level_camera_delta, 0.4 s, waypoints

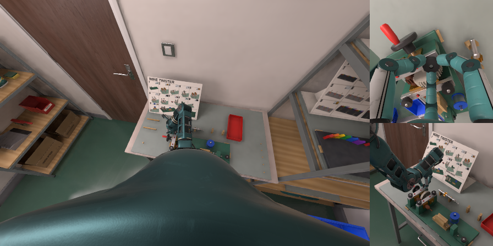R -67 787 378, 0 100 1, 94 -1 35, 21, tips 0 -19 151, 16 9 151, -16 9 151. Base. Camera 912, 0 87 50, 100 0 0

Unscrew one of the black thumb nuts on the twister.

R500497498499479500501t500529483i465479471m535480472 B500500500
